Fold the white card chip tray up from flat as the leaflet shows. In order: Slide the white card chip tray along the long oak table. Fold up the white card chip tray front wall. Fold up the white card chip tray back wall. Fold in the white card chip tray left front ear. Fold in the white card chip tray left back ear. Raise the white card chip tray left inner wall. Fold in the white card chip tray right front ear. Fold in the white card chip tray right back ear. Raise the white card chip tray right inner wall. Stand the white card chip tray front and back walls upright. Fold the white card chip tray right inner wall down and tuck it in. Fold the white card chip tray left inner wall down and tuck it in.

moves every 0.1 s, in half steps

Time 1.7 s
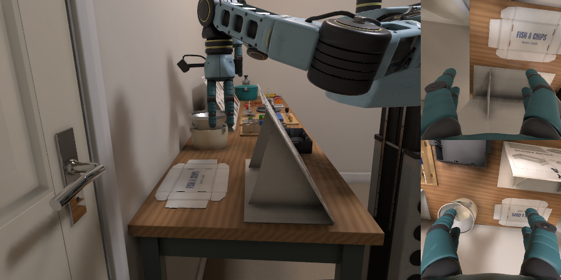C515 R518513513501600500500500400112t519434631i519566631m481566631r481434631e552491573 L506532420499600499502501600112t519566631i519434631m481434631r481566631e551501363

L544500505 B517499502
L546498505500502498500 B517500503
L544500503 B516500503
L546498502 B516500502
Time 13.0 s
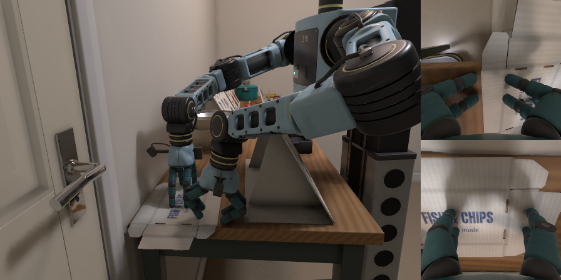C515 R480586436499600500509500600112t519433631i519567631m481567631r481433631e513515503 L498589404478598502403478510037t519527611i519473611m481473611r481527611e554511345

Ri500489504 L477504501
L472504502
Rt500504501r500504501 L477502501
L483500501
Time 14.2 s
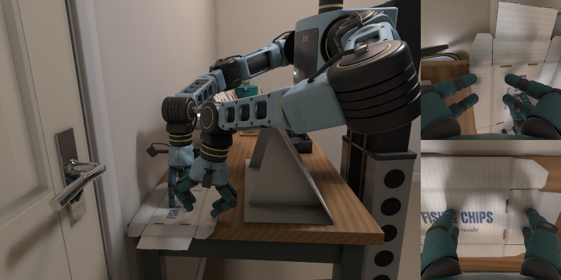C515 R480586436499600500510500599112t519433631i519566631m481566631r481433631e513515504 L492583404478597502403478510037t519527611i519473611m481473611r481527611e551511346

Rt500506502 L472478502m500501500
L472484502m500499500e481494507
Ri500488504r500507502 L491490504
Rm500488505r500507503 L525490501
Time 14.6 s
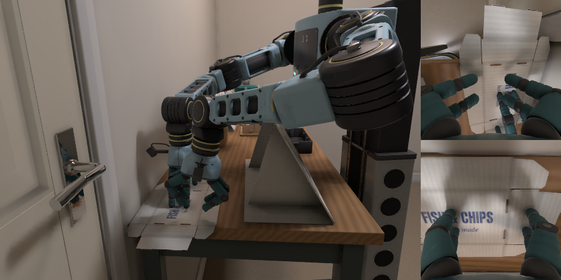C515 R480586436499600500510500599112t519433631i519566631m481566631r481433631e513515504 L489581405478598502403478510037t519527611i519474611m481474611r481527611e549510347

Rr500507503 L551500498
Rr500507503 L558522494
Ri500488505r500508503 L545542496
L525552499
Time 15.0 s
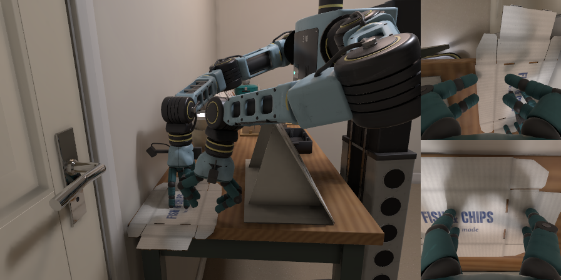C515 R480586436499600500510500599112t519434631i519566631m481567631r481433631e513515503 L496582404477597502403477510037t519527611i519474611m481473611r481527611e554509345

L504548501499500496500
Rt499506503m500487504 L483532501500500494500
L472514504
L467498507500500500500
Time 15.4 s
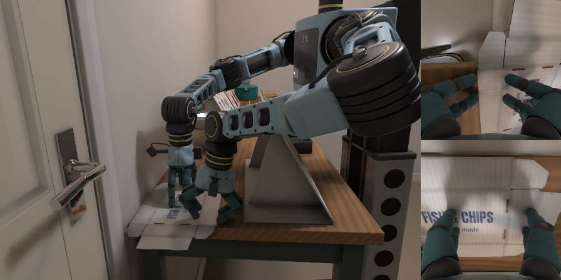C515 R480586436499600500510500599112t519434631i519566632m481566631r481433631e513515503 L496589404480598502403480510037t519527611i519474611m481473611r481527611e552512346

Ri500488503r500508502 L467484505500500500500
L467470505500498494500
L461462505498498487500i500501499
Ri500489503m500487503 L456460508497498480500i500502498m500503497
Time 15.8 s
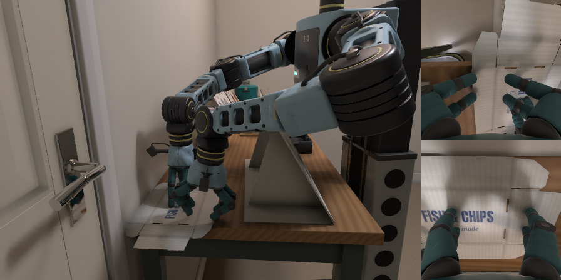C515 R480586436498600500511500599112t519434632i519565631m481566631r481434631e513515503 L493586404483598502402482510038t519527611i519473612m481469614r481527611e549512348

Rt498505501 L447466509499498483500m500506495
L450478508500500487500m500502498
Rr500508503 L450492506500500494500
Ri500490503 L450506506i500500501m500499501
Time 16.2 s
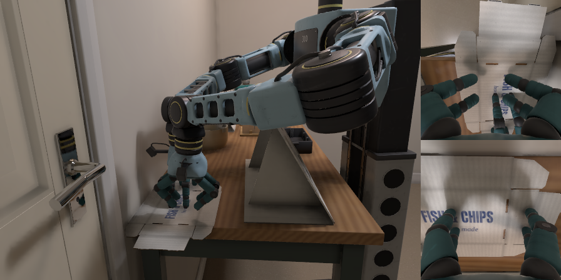C515 R480586436499600500511500599112t519434631i519565631m481566631r481434631e513515503 L484581406492600501401492510037t519527611i519474611m481474611r481527611e541512352

Rm500488504 L457516506e468504524
L467518505
L494502500499500496500
L528472496498500487500
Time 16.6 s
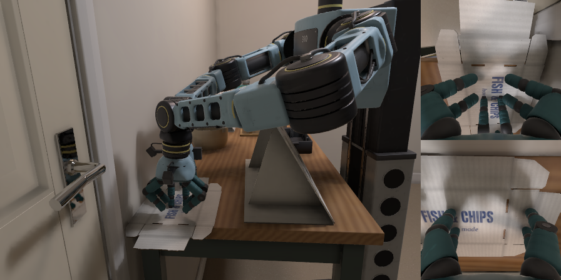C515 R480586436499600500511500599112t519434631i519565631m481566631r481434631e513515503 L478583407493600501401493510037t519527611i519474612m481473612r481527611e537513355

Ri500491503 L535456496497500480500
Ri500491504r500508504 L509458498498500479500
L485472502499500483500
L480486505500500487500
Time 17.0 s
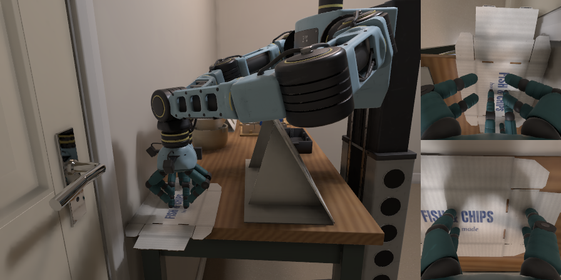C515 R480586436499600500511500599112t519434631i519566631m481566631r481434631e513515503 L481577406503600500401503510037t519527611i519474612m481473612r481527611e536511356

Rt498505502
Ri500491503m500488504
Rr500509503 L500500500
Rt499504502
Rm500489504r500509502
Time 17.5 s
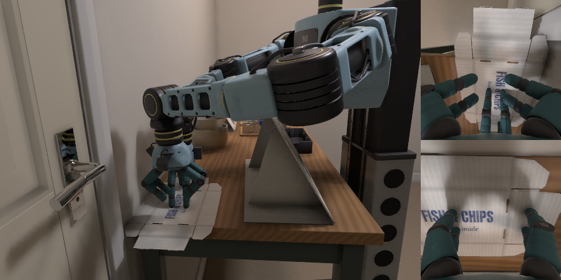C515 R480586436499600500511500599112t518435631i519566632m481565631r481434632e513515504 L480576406506600500401506510037t519527611i519474612m481473612r481527611e534511357

hold
Ri500491502 L498502499
Rt500503501
Ri500492502r500508503 L498502499
Rm500489504 L500502500
hold
Rt500503501r500508503
hold
R506522500 L502500499499500502500
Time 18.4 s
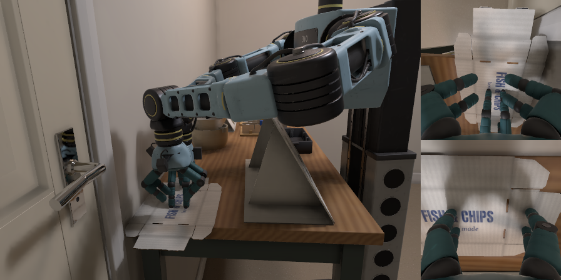C515 R480586436499600500510500599112t518435631i519565631m481566631r481434631e513515503 L480576406506600500401506510037t519527611i519474612m481473612r481527611e534511357

R512522489t500502501i500493503 L517502484500500508500
R519522477500496500500 L536502469501500517500
R528524462500494500500 L554504451501500523500
R535524450501492498500r500506502 L565504442503500526500
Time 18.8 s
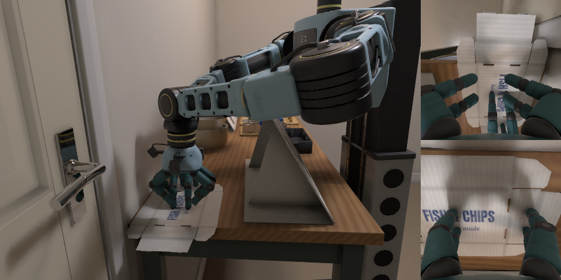C515 R481586434499600500509500600112t519436632i519567631m481567631r481436632e514515501 L484577403498600500401498510037t519527611i519474612m481473612r481527611e541510351

R536522448 L571508435503502526500
R535522452501494498500t500499500m500487504r500505502 L571512435503502526500
R523522471501498498500 L571524435503502526500
R512522489t500498499i500491503r500504501 L565536440503500526500
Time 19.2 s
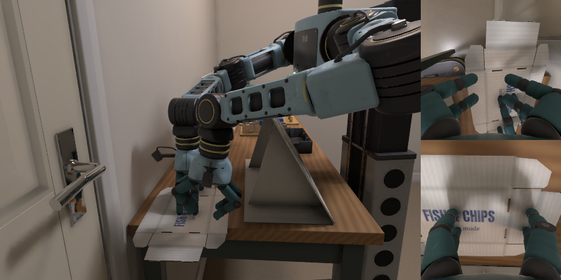C515 R485586427499600499507501600112t519436632i519567631m481567631r481436632e516515495 L495579392483598501402482511037t519527611i519474612m481473612r481527611e560505342

R504522499501502498500 L551542453503500526500
Ri500491503m500486504r500503501 L534540470503502524500
Rt500498499i500491503 L519528485504502516500
hold
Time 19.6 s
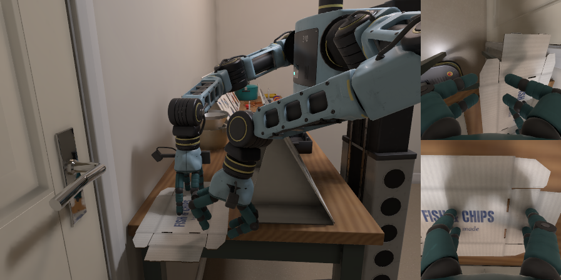C515 R486586427499600500507500600112t519435631i519566631m481566631r481435631e517515495 L502585386469595503406469511037t519527611i519474612m481473612r481527611e571501339

Rt500498499
Rr500504502 L500504500
hold
Rt500498500m500487503r500504502
L502510501500498500500
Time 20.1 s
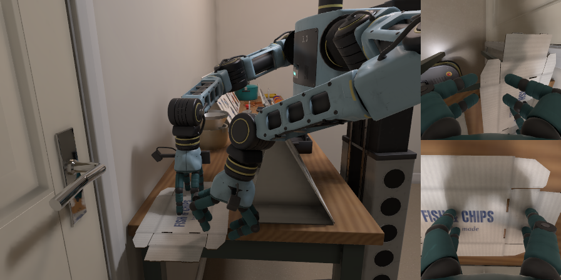C515 R486586427499600500507500600112t519434631i519565631m481566631r481434631e517515495 L502585386468595504406468511037t519527611i519474612m481473612r481527611e572500339

L504524499499496502500
L504534499499496502500
Rm500489504 L502538499500496500500
Ri500493503r500504501 L496532499
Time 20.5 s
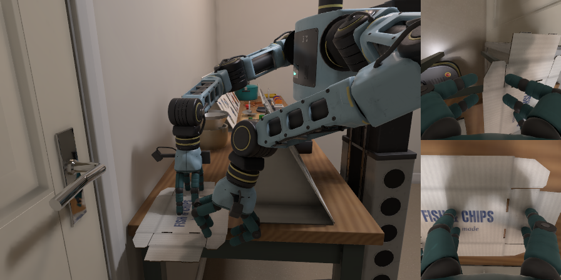C515 R486586427499600500507500600112t518434631i519565631m481565631r481434631e516515495 L502589386468595503406468509037t519527611i519474612m481473612r481527611e571502340

L487522500
Rm500490504r500503501 L479510502
Rt500498499 L476504503
L477502501500500500500
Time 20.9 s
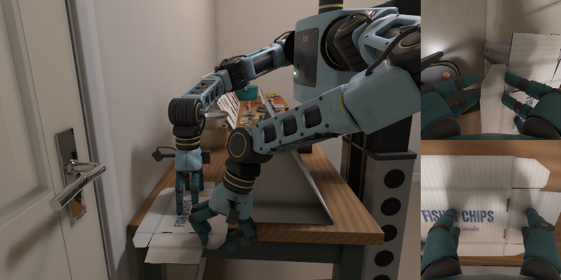C515 R486586427499600500508500600112t519434631i519566632m481565631r481434631e517515495 L500592386468595503406468508037t519527611i519474612m481473612r481523609e568504340

Ri500493502 L480496503r500504503
Rt500498499 L485486502r500507504
Rm500490503 L491474502499500498500
L491466502498500491500m500501499r500502501
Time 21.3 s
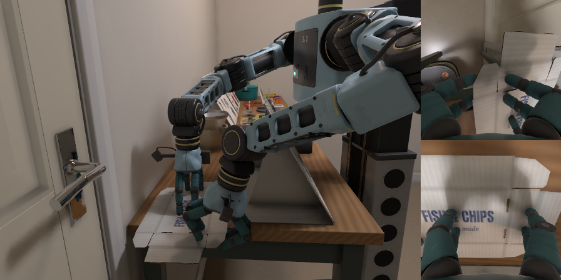C515 R486586427499600500508500600112t519434631i519566631m481565632r481434631e517515495 L498591387468595503406468509037t519527611i519474612m481472612r481527612e567504340

Rt500498499 L487464502498500485500r500500499
Rm500491503r500502501 L479466502500500479500m500502498r500499499
R504522499500500500500i500494502 L473466500499500477500
L468468501499500477500
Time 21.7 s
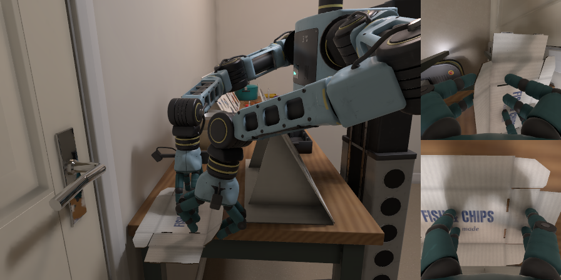C515 R486586427500600500508500600112t519434631i519566631m481565631r481434631e517515495 L496586387475597502403475509037t519527611i519473612m481472612r481527611e564504341

L462472501498500479500i500500499m500503497
L458478502497500480500
Rm500492503 L453484503499500483500
L451494504500500487500m500503497e446510522
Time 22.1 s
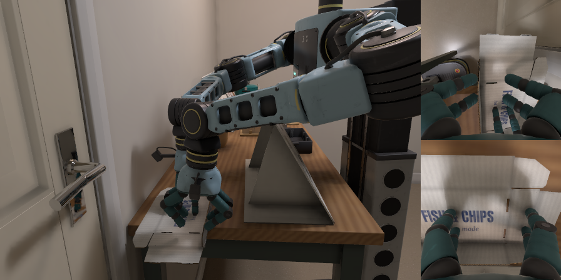C515 R486586427499600501508500600112t519434631i519565631m481565631r481434631e517515495 L490582387487599501401487509037t519527611i519473611m481472612r481527611e556507344

L448506506
Ri500495502 L455514505
L467518505
Rt500499500m500493502 L495504503499500496500
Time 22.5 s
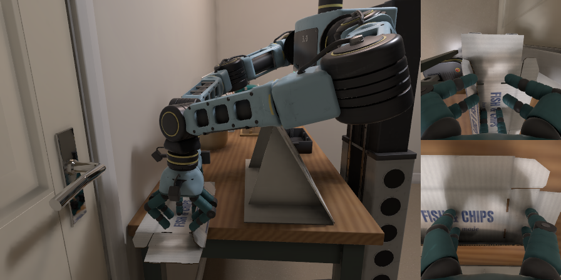C515 R485586427499600501508499600112t518434631i519565631m481565632r481434631e517515495 L483583388492600501401492509037t519527611i519473611m481474610r481527611e549508347

R505522497 L527478502498500487500m500501499
L528464504497498480500
Ri500495502 L503462511499498477500
L482474513499500481500m500499501
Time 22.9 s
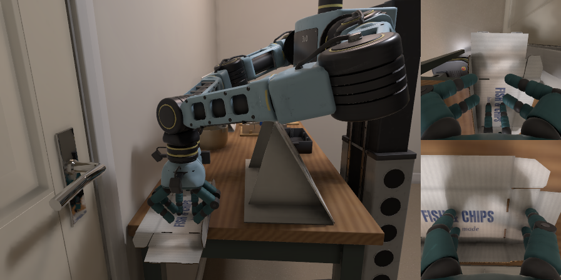C515 R486586427499600500508500600112t518434631i519566631m481565631r481434631e517515495 L485579388500600500400500509037t519527611i519473611m481475609r481527611e548508347

L480486511
Ri500495502
L498498501m500499501
Rm500493503
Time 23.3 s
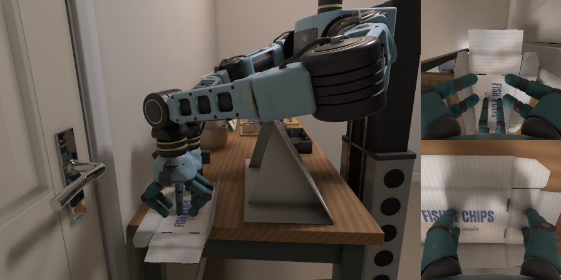C515 R486586427499600500508500600112t519434631i519566631m481566631r481434631e517515495 L483577390505600500401505509037t519527611i519473611m481474610r481527611e544508349

hold
R506522500
R520522497 L499500498
R537522496 L497498497
R556522494m500493502 L493498496
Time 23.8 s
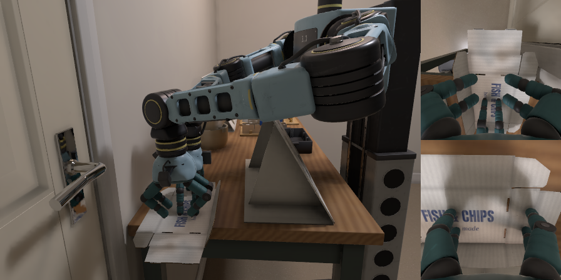C515 R487586427499600500508500600112t519434631i519566631m481566631r481434631e516515495 L483577390505600500401505509037t519527611i519473611m481473611r481527611e544508349

R571520494m500494502 L491498495
R579520494 L487504494499500498500
R579518494i500496501r500503502 L483510493498500493500
R574518495 L483516495499500489500
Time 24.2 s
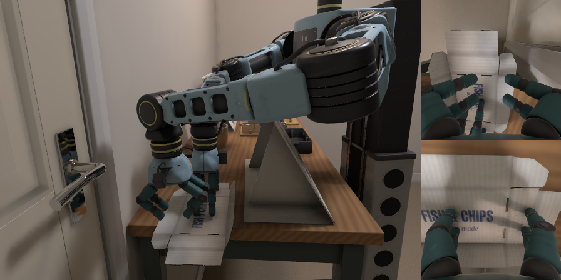C515 R497586425498600501508499600112t519433631i519565632m481565632r481433631e515515498 L481577388507600500401507509037t519527611i519473611m481473611r481527611e542509350

R564518496i500497501m500496502 L487520496499500489500
R542520500 L490524497497500489500
R520520502t500501501i500498501 L495526496497500489500
Rt499501500m500497501r500504501 L496528499498500487500
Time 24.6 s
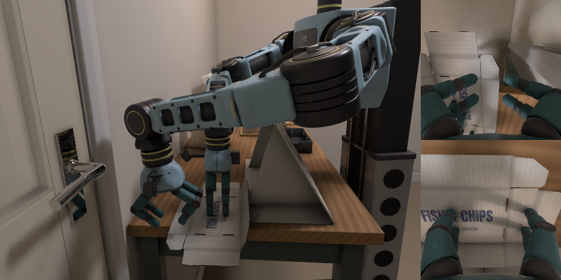C515 R504586424499600501507499600112t519433631i519564632m481564632r481433631e515516499 L479581388514599499401514509037t519527611i519473611m481473611r481527611e538511354

Ri500499501 L496528499500500487500
Rr500505501 L498526501500500487500
R505520504t500502501m500498501 L498520501499500489500
hold
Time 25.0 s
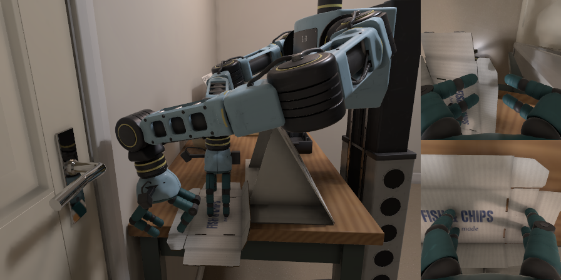C515 R504586424499600501508499600112t518433631i519565632m481565632r481433631e515516499 L478585387521598499403521509037t519527611i519473611m481473611r481527611e534513357

Ri500499500m500498501r500505502
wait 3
Rm500498500
Rm500499500 L501498502
Rt499502501
hold
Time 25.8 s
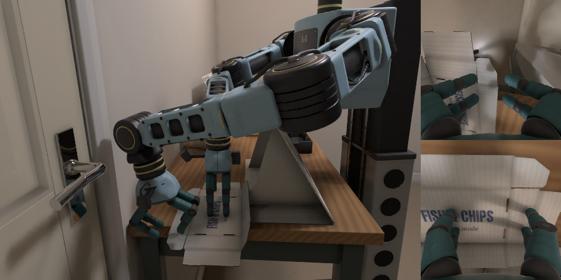C515 R504586424499600500508500600112t518433631i519566631m481565631r481434631e515516499 L478586387523597498403523509037t519527611i519473611m481473611r481527611e534513358

Rt500503501
Rt500503501m500499501
Ri500499501r500505503
R505520506m500499501
L502502501
L505516497
Ri500499500r500506502 L508530494
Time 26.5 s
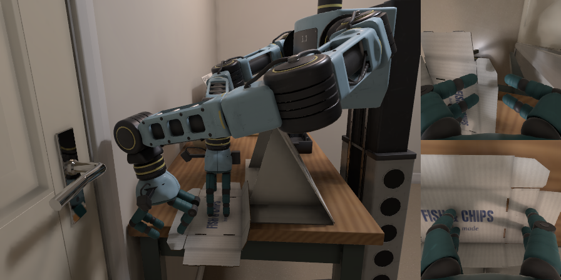C515 R504586424499600500507500600112t519434631i519566631m481566631r481434632e515516499 L478587387523597498403523509037t519527611i519473611m481473611r481527611e534513358

Rr500506501 L507538496
L506538500
L512526501
Rm500499501 L518512501
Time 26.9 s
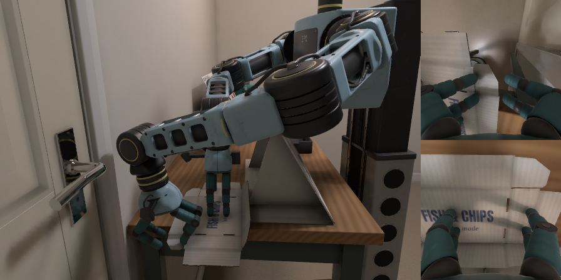C515 R504586424499600500508500600112t519434631i519566631m481566631r481434631e515516499 L479591387523597498403523509037t519527611i519473611m481474610r481527611e534515358

L523510499
Rm500499500 L525506499498500499500m500496503
Rm500499500 L521500498i500498501m500494505
L515494498m500493506
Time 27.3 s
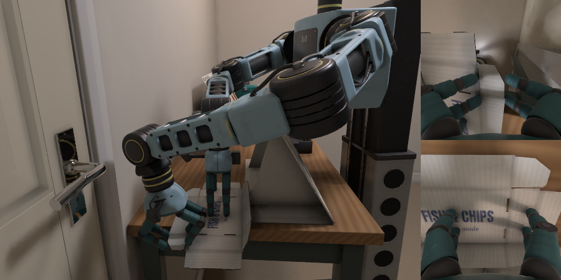C515 R504586424499600500507500600112t518434631i519566631m481566631r481434631e515516499 L482592386523597498403523509037t519527611i519474610m481479607r481527611e536515357

L511484499499502502500m500490507
Rr500505502 L507476498i500499501m500491506
L511466499
Ri500498501 L517460499m500501499
